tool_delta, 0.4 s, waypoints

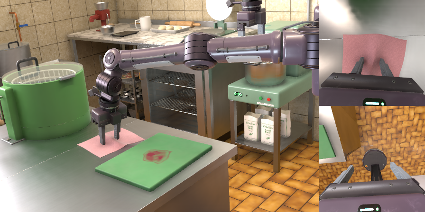R 293 291 1386, 0 100 0, 68 0 73, 110. L -219 548 1281, -14 98 16, 77 0 64, 46. Camera 1443, -3 33 94, 100 9 0

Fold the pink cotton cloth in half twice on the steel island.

R500500500500500500500 L498500504500500500499
